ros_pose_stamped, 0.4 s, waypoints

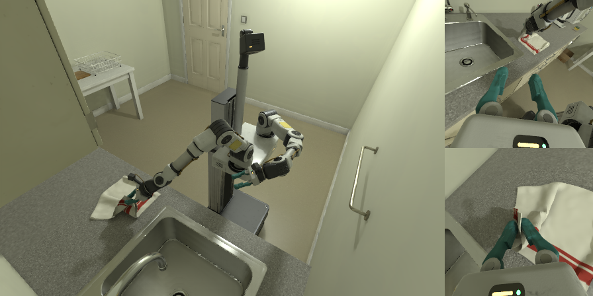R -229 -687 1004, -60 -60 -53, -71 71 1, 3. L 156 -417 1113, -72 -60 -35, -65 76 4, 36. Camera 415 -995 1837, -38 66 -65, 85 52 3
right_pose: {position: {x: -0.2287, y: -0.6871, z: 1.0042}, orientation: {x: 0.337, y: -0.808, z: 0.182, w: 0.447}}
right_gripper: {position: 0.0028}
left_pose: {position: {x: 0.1557, y: -0.4174, z: 1.1126}, orientation: {x: 0.295, y: -0.766, z: 0.185, w: 0.541}}
left_gripper: {position: 0.0357}

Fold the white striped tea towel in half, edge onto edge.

right_pose: {position: {x: -0.2288, y: -0.6757, z: 1.0000}, orientation: {x: 0.325, y: -0.810, z: 0.178, w: 0.455}}
right_gripper: {position: 0.0036}
left_pose: {position: {x: 0.1556, y: -0.4175, z: 1.1126}, orientation: {x: 0.295, y: -0.766, z: 0.185, w: 0.541}}
